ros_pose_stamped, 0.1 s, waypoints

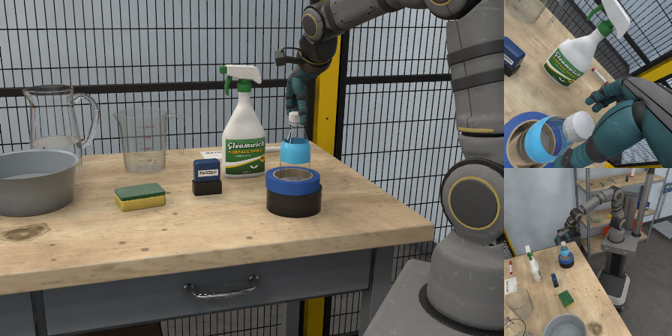R 456 -284 199, 0 0 -100, 64 -77 0, 72, tips 13 -3 105, 17 82 106, 3 81 106. Camera 21 710 436, 45 -84 -31, -88 -48 1
pose: {position: {x: 0.4562, y: -0.2844, z: 0.1991}, orientation: {x: 0.940, y: 0.342, z: -0.002, w: 0.002}}
gripper: {position: 0.0720}
thumb: {thumb_x: 0.0129, thumb_y: -0.0030, thumb_z: 0.1049}
index: {index_x: 0.0174, index_y: 0.0819, index_z: 0.1056}
middle: {middle_x: 0.0029, middle_y: 0.0814, middle_z: 0.1059}

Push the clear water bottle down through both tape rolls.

pose: {position: {x: 0.4517, y: -0.2781, z: 0.2622}, orientation: {x: 0.940, y: 0.342, z: -0.001, w: 0.002}}
gripper: {position: 0.0803}
thumb: {thumb_x: 0.0129, thumb_y: -0.0082, thumb_z: 0.1038}
index: {index_x: 0.0175, index_y: 0.0876, index_z: 0.1045}
middle: {middle_x: 0.0034, middle_y: 0.0879, middle_z: 0.1048}
